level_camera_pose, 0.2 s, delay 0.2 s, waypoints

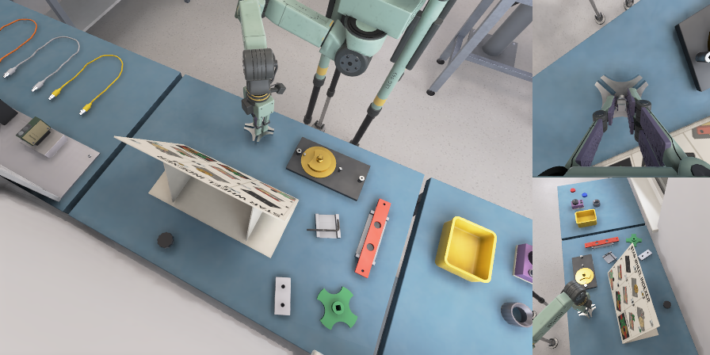R -11 716 497, 0 100 0, 54 0 -84, 19. Base. Camera 776, 2 92 40, 100 -2 0
R497679374500600500554500416019 B500500500

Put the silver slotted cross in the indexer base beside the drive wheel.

R502669372500600499554499416000 B499500500
